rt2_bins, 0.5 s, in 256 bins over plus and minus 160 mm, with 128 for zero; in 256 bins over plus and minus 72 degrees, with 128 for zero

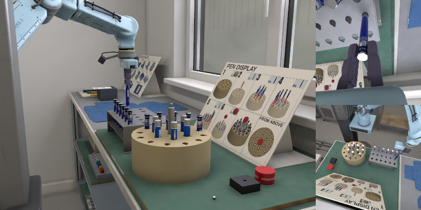R 482 -462 208, 0 0 -100, 100 0 0, 14. Camera -627 -163 350, 92 -35 -20, -36 -93 0

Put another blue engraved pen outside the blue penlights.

0 104 132 187 128 128 151 223
